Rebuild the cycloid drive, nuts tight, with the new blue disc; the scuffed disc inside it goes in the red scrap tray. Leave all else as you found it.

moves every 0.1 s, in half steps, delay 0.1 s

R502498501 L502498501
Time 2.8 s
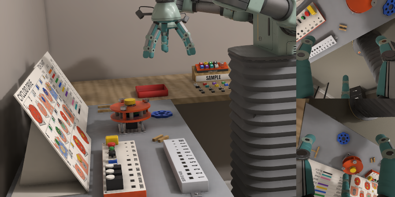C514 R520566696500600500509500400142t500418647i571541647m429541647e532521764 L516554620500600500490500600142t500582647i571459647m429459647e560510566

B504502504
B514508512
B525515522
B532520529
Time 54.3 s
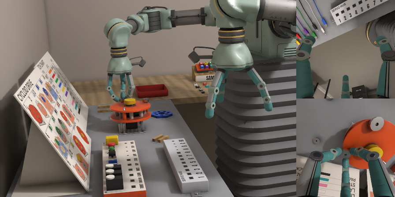C514 R475601668500600500490500400022t500481647i516509647m484509647e505538732 L549575522500600500480500598142t500582647i571459647m429459647e619529519

R501502503500386500500m513494493
R501500503500362500500t500511494i486491492m515494492
R501500503500350500500t500513494i485489491m517493492
R502500501498346499500t500514493i483488489m519493490
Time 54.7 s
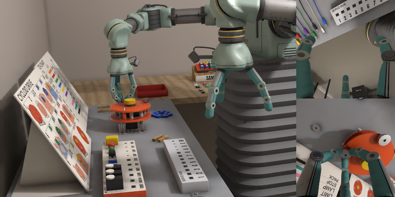C514 R475602668500600500542500409018t500483646i514509645m484507645e505535732 L549575522500600500480500598142t500582647i571459647m429459647e619529519

R504498502498344499500
R504498502498344499500
R503498504500344500500
R503500504500344500500
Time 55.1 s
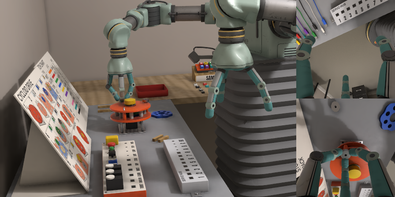C514 R475602668501600500596499471018t500483645i514509645m485507645e505531731 L549575522500600500480500598142t500582647i571459647m429459647e619529519

R503498504500344500500
R503498504500344500500
R503498504500344500500i484487489m519494490
R501500503500342500500
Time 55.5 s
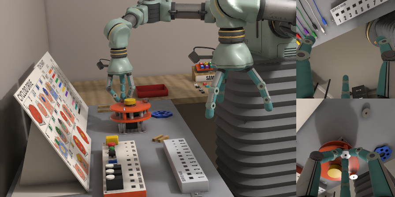C514 R475602668500600501584499554018t500483645i514509645m485507645e505527730 L549575522500600500480500598142t500582647i571459647m429459647e619529519

R501500503498342499500
R501498503498344499500
R501498503498344499500
R501498503500344500500
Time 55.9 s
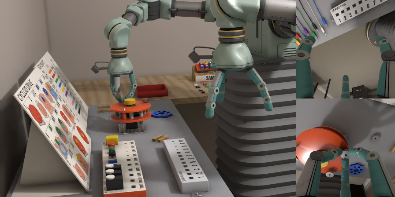C514 R475602668500600500513499599018t500483645i515509645m485508645e505524729 L549575522500600500480500598142t500582647i571459647m429459647e619529519

R501498503500344500500
R501498503500344500500
R501498503500344500500
R501500503500342500500
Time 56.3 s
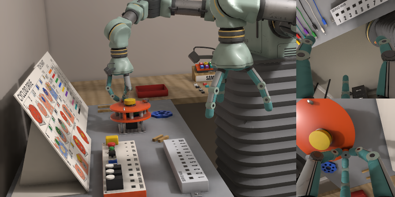C514 R475602668500600501433500575018t500483645i515509645m485508645e505522729 L549575522500600500480500598142t500582647i571459647m429459647e619529519

R501500503500342500500
R501498503500344500500m519495490
R502498501498352499500
R502498501498392499500
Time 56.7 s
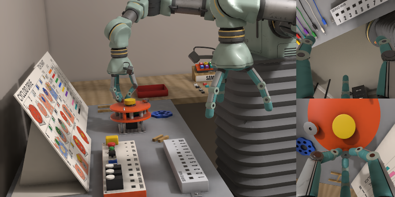C514 R475602669500600500400500498018t500483645i515508645m485508645e506520728 L549575522500600500480500598142t500582647i571459647m429459647e619529519

R502500501500438500500
R502500501500474500500
Rm517492491
hold
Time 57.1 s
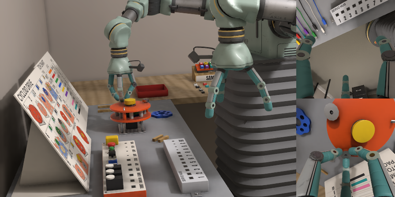C514 R475602669500600500412500453018t500483645i516507645m487510645e506519728 L549575522500600500480500598142t500582647i571459647m429459647e619529519

Ri481492490m516490491
hold
R502496501t500507497i490496496m508495496
R501490503t500499500i500499500m501500500
R501488503500526500500t500498500i501500500m499501500
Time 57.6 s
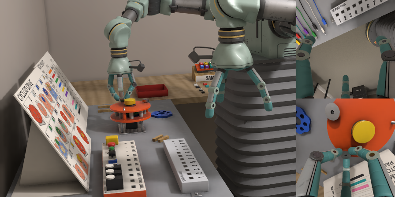C514 R475602668500600500412500452018t500483645i516506645m487510645e506519728 L549575522500600500480500598142t500582647i571459647m429459647e619529519

R502490501500574500500t500497500i502501500m498501500
R504492502499618502500i502502499m498501499
R503496504499644502500
R503498504500654500500t500498500i502503500m497501500
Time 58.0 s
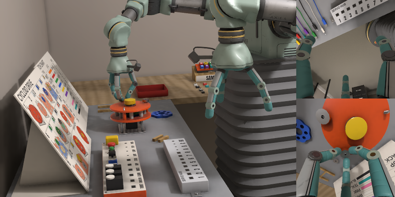C514 R475600668500600500402500480023t500480646i518507645m485511645e506519728 L549575522500600500480500598142t500582647i571459647m429459647e619529519

R501498503500658500500m497501501
R501498503500660500500t500498500i501503501m497500501
R501496503500660500500t500498501m497500501
R502496501499660502500i501502501
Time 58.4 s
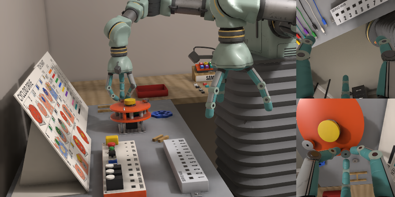C514 R475601668500600500421500561028t500478646i520510645m482512646e506521729 L549575522500600500480500598142t500582647i571459647m429459647e619529519

R504498502500662500500
R504498502500662500500
R503498504500662500500
R501498503500660500500
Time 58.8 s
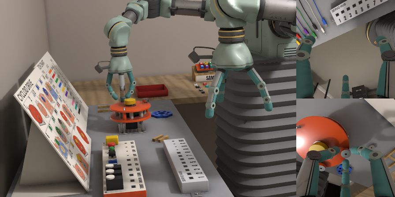C514 R475600668500600500498500600031t500476647i520511646m480512646e505523729 L549575522500600500480500598142t500582647i571459647m429459647e619529519

R501498503500660500500
R501498503500660500500
R501498503500660500500
R504498502500660500500
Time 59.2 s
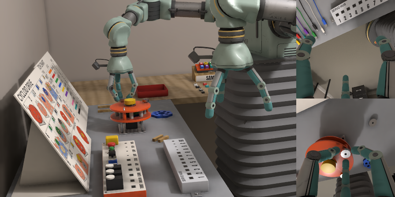C514 R475600668501600500576499565031t500476647i521511646m480512646e505526730 L549575522500600500480500598142t500582647i571459647m429459647e619529519

R504498502502660501500
R504498502502660501500
R501498503500660500500
R501498503500662500500
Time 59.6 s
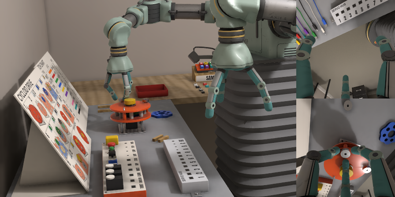C514 R475600668500600500598500482031t500476647i521511646m480512646e505529731 L549575522500600500480500598142t500582647i571459647m429459647e619529519

R501498503500660500500
R503498504500660500500
R501498503500660500500
R502498501499634502500
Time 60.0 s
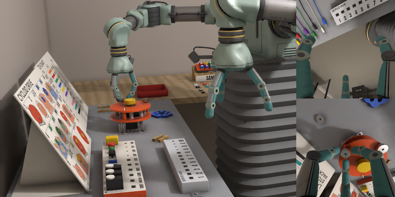C514 R475601668501600500549500413031t500476647i521511646m480512646e505533732 L549575522500600500480500598142t500582647i571459647m429459647e619529519

R502498501500588500500
hold
hold
hold
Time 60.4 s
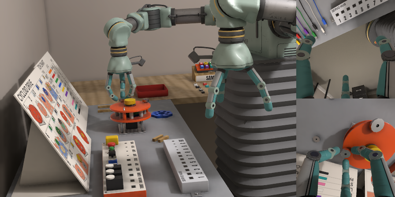C514 R475600668500600500492500400031t500476647i521511646m480512646e505536732 L549575522500600500480500598142t500582647i571459647m429459647e619529519

hold
R503500504t500504500i497499500m503498500
Rt500505500i496498500
R503502504t500505500m503498500
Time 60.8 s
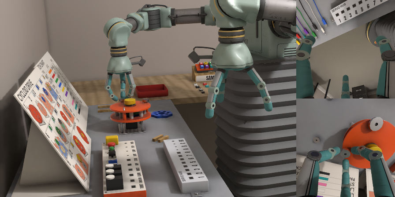C514 R475601668500600500490500400029t500478647i520511646m481511646e505536732 L549575522500600500480500598142t500582647i571459647m429459647e619529519

R501504503500498500500t500504500i496498500m503498500
R502504501500482500500t500501500i499500500m500499500
R502504501500460500500t500505498i494497498m505497498
R502502501499422502500t500511495i487493493m513493493
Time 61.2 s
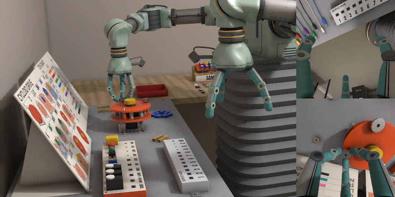C514 R475601668501600500495500400022t500481647i516510646m483509646e505536732 L549575522500600500480500598142t500582647i571459647m429459647e619529519

R502500501499386502500t500514493i484491491m516492491
R502498501500362500500t500510495i489492493m512495494
R502498501500350500500
R502498501500346500500t500511495i488491493m514495493
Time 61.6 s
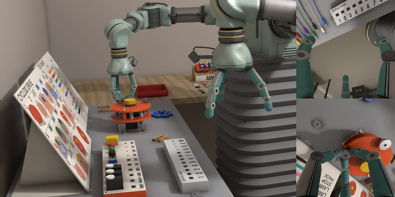C514 R475602668500600500553500415018t500483646i514509645m484508645e505534732 L549575522500600500480500598142t500582647i571459647m429459647e619529519

R503498504500344500500t500513494i486490491m516494492
R503496504500344500500t500514493i484489490m518493491
R504498502500344500500
R504498502500344500500
